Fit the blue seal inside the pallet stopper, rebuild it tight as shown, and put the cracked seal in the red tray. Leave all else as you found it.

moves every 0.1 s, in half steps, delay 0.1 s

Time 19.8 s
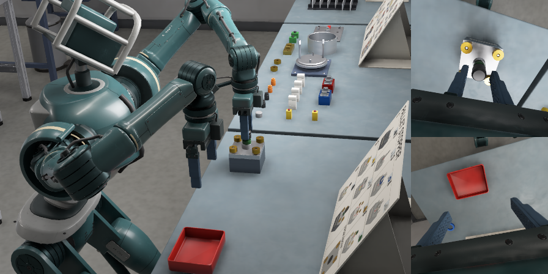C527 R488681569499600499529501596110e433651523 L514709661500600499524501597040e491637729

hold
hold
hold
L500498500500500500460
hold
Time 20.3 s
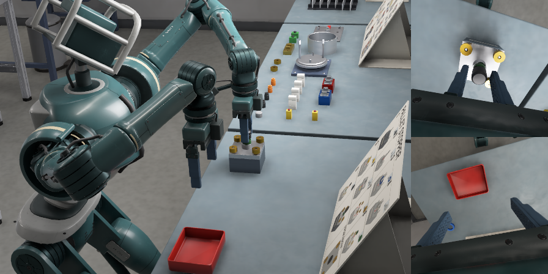C527 R488681569499600499529501596110e433651523 L514710661500600499524501597039e491637729

hold
hold
hold
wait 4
L502498501
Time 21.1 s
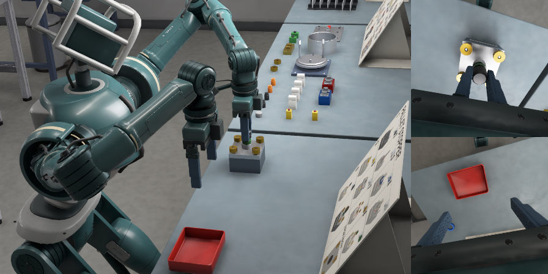C527 R488681569499600499529501596110e433651523 L514710661500600499524501597025e491637729

hold
L502496501
hold
L500496500
L500496500
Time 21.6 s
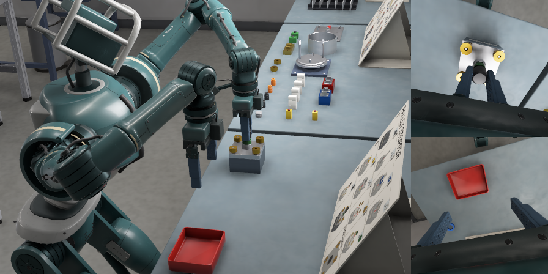C527 R488681569499600499529501596110e433651523 L514710661500600499524501597025e491637729

hold
hold
L500496500
L500494500
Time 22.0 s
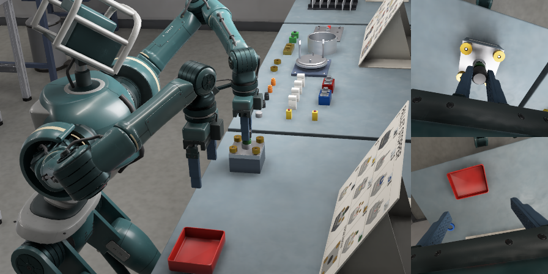C527 R488681569499600499529501596110e433651523 L514710661500600499524501597025e491637729

R500500500 L500492500
L500490500
hold
L500492500
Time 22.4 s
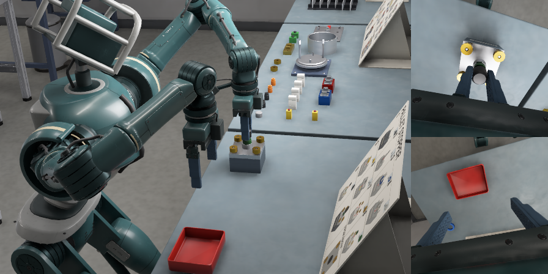C527 R488681569499600499529501596110e433651523 L514709661500600499524501597025e490637729

hold
hold
hold
R501504507502506505500
R504508515502512510500
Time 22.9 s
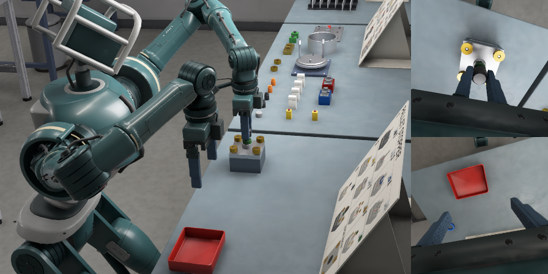C527 R488681569499600499530501595110e434651523 L514709661500600499524501597025e490637729

R505512525504520513500 L500496500
R505516530507524517500 L500498500
R505516534510526521500
R507516535511528519500 L500500500
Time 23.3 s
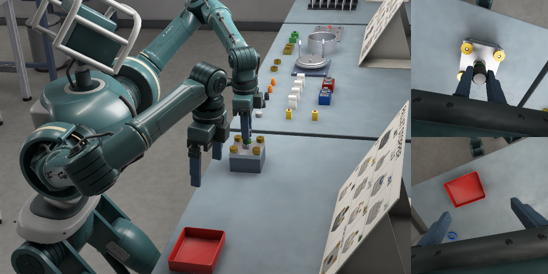C527 R490685575487599504544502590110e440651527 L514709661500600499524501597025e490637729

R507516535512528517500
R505518534512526517500e519504512
R505516534513526518500
R508516538514526516500 L500500500
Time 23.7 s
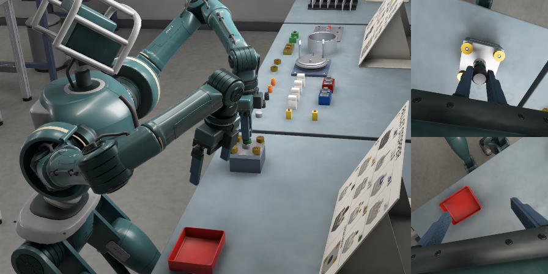C527 R491688582476596517562502579110e445652529 L514709661500600499524501597025e490637729

R509516536515526514500
R509514536515526514500
R509514536517528515500
R511514537518528513500
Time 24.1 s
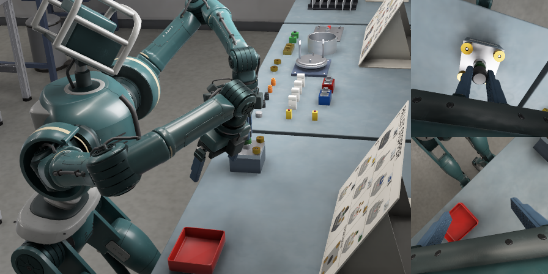C527 R493692590470589533576502565110e448656530 L514709661500600499524501597025e490637729

R512514538519526512500
R512514538517526511500e503514495
R512516538520528510500
R512518538520528510500
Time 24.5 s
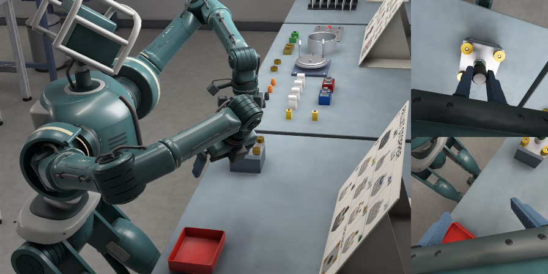C527 R496695599471581551588502548110e449660528 L514709661500600499524501597025e491637729

R514518539521526508500
R515514537521526506500
R515512537521526506500
R515512537520526505500e492518489
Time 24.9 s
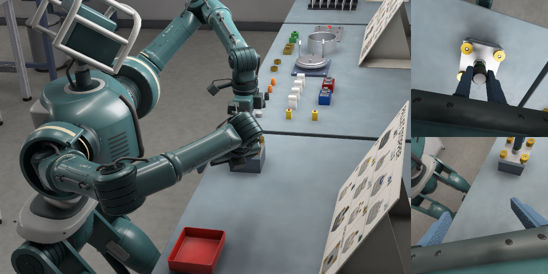C527 R499699607478570568596502529110e448665526 L514709661500600499524501597025e491637729

R515516537521528504500
R513518536523528503500
R515520537523526503500
R518522540522526500500
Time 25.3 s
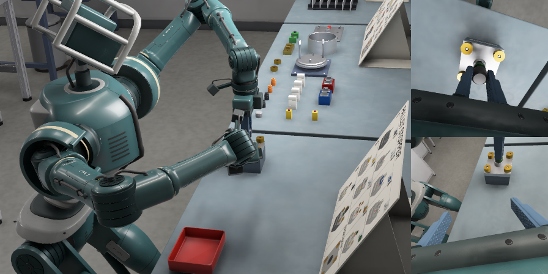C527 R502702615492557582600502509110e446671524 L514709661500600499524501597025e491637729

R519526546522526500500
R518530549523526498500
R516534553524524497500e511538505
R516538553524522497500
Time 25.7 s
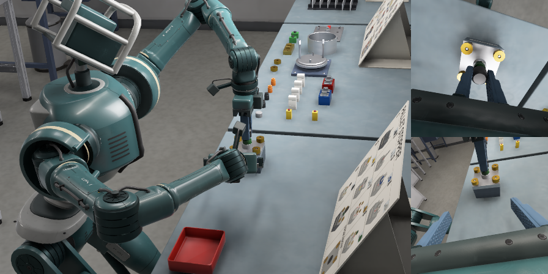C527 R506709626509541591599502489110e448679524 L514709661500600499524501597025e490637729

R514534543517520497500
R510524530513514497500
R505512516508508497500
R502504505
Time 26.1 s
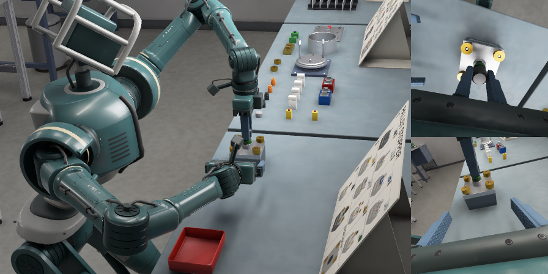C527 R509715634521530593597502477110e450687525 L514709661500600499524501597025e490637729

hold
hold
R503508513
R505516525
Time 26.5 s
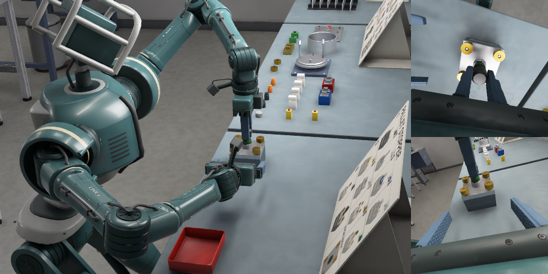C527 R509716635522529593597501476110e450687526 L514709661500600499524501597025e490637729

R509526540
R511530550
R511530553
R511526550
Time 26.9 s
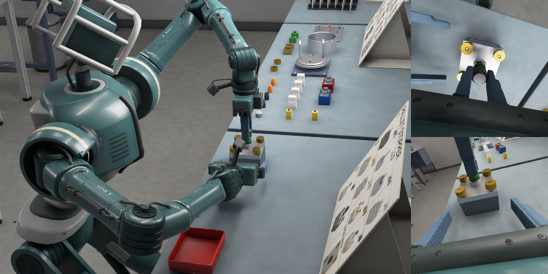C527 R512722645522529593597502477110e458691533 L514709661500600499524501597025e490637729

R510518543
R511514537500500500488
R507510530
R505506521
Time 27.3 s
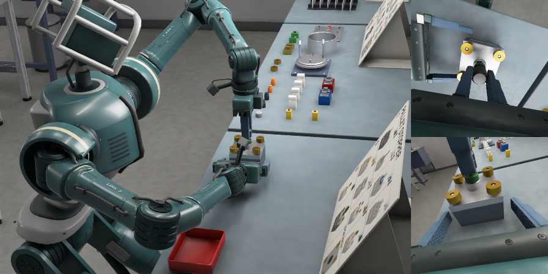C527 R514725654522529593597502477101e464693540 L514709661500600499524501597025e490637729

R503502508
hold
hold
R500500500500500500460
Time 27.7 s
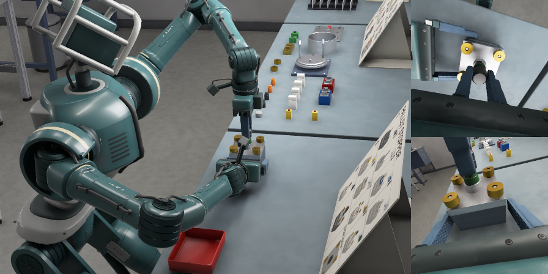C527 R514726655522529593597502477098e464693541 L514709661500600499524501597025e490637729

R500500500500500500460
R500500500500500500460
R502500501500500500490
R500500500500500500490
R500500500500500500490
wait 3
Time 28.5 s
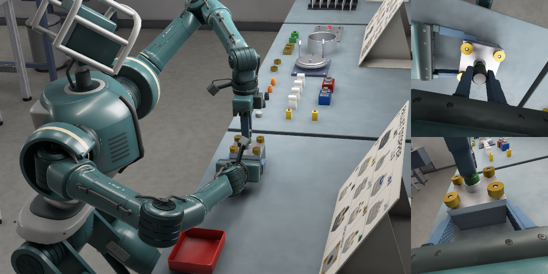C527 R514726655522529593597502477084e465693541 L514709661500600499524501597025e490637729

hold
L500498500
L498496499
L500494500
